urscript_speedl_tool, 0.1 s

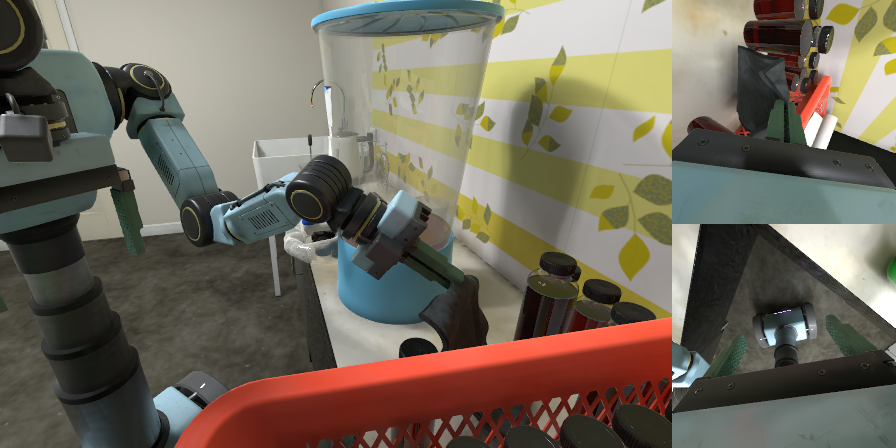R -263 163 291, 0 100 0, -55 0 -83, 110. L 144 246 383, 81 53 -23, 46 -83 -30, 3. Camera 1224, -1 40 92, 100 3 0

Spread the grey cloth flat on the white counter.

speedl(in_tool([0.000, 0.000, 0.000, 0.00, 0.00, 0.00]), a=5) # right
rq_move(0) # right
speedl(in_tool([0.019, -0.225, -0.087, 0.23, -0.01, 0.04]), a=5) # left
rq_move(254) # left
